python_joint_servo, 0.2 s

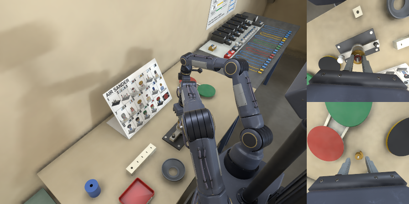R joints 18 44 3 60 -23 72 -50, 579 -405 62, 0 0 -100, -65 76 0, 46. L joints -46 45 1 81 -15 70 25, 403 -117 131, 0 0 -100, 48 88 0, 24. Torso joints 480. Base. Camera 89 508 969, 44 -54 -72, -77 -63 -1
right.servo_j([0.315, 0.771, 0.055, 1.040, -0.398, 1.252, -0.872])
right.gripper.move(0.046)
left.servo_j([-0.802, 0.792, 0.015, 1.405, -0.270, 1.213, 0.436])
left.gripper.move(0.024)
torso.move(0.480)
base.move(0.000, 0.000, 0.000)

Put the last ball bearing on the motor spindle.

left.servo_j([-0.801, 0.791, 0.014, 1.405, -0.270, 1.214, 0.435])
left.gripper.move(0.039)
